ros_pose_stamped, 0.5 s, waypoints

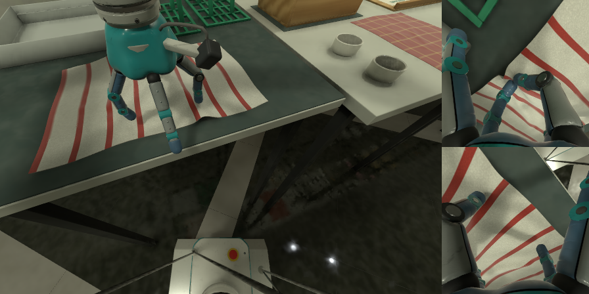R 364 92 28, 4 1 -100, -35 94 0, 97, tips 0 -55 123, 95 0 110, 0 55 123, -95 0 110. L 563 171 52, 3 1 -100, 34 -94 0, 0, tips 0 6 120, 77 0 121, 0 -6 120, -76 0 122. Base. Head 0 56. Camera 148 0 226, 56 0 -83, 0 -100 0
right_pose: {position: {x: 0.3641, y: 0.0924, z: 0.0284}, orientation: {x: -0.176, y: 0.984, z: 0.001, w: 0.019}}
right_gripper: {position: 0.0969}
right_thumb: {thumb_x: 0.0000, thumb_y: -0.0555, thumb_z: 0.1233}
right_index: {index_x: 0.0950, index_y: 0.0000, index_z: 0.1097}
right_middle: {middle_x: 0.0000, middle_y: 0.0548, middle_z: 0.1231}
right_ring: {ring_x: -0.0950, ring_y: 0.0000, ring_z: 0.1097}
left_pose: {position: {x: 0.5628, y: 0.1714, z: 0.0515}, orientation: {x: -0.984, y: -0.175, z: -0.016, w: 0.003}}
left_gripper: {position: 0.0000}
left_thumb: {thumb_x: 0.0000, thumb_y: 0.0059, thumb_z: 0.1202}
left_index: {index_x: 0.0774, index_y: 0.0000, index_z: 0.1214}
left_middle: {middle_x: 0.0000, middle_y: -0.0057, middle_z: 0.1198}
left_ring: {ring_x: -0.0760, ring_y: 0.0000, ring_z: 0.1216}
base: {forward: 0.0000, left: 0.0000, turn_left: 0.000}
head: {pan: 0.001, tilt: 0.978}

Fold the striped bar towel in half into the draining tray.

right_pose: {position: {x: 0.3621, y: 0.0924, z: 0.0264}, orientation: {x: -0.176, y: 0.984, z: 0.005, w: 0.019}}
right_gripper: {position: 0.1171}
right_thumb: {thumb_x: 0.0000, thumb_y: -0.0654, thumb_z: 0.1233}
right_index: {index_x: 0.0969, index_y: 0.0000, index_z: 0.1078}
right_middle: {middle_x: 0.0000, middle_y: 0.0657, middle_z: 0.1231}
right_ring: {ring_x: -0.0969, ring_y: 0.0000, ring_z: 0.1077}
left_pose: {position: {x: 0.5633, y: 0.1723, z: 0.0518}, orientation: {x: -0.985, y: -0.174, z: -0.020, w: 0.002}}
left_gripper: {position: 0.0003}
left_thumb: {thumb_x: 0.0000, thumb_y: -0.0145, thumb_z: 0.1042}
left_index: {index_x: 0.0770, index_y: 0.0000, index_z: 0.1216}
left_middle: {middle_x: 0.0000, middle_y: 0.0240, middle_z: 0.0938}
left_ring: {ring_x: -0.0765, ring_y: 0.0000, ring_z: 0.1214}
base: {forward: 0.0002, left: 0.0000, turn_left: 0.000}
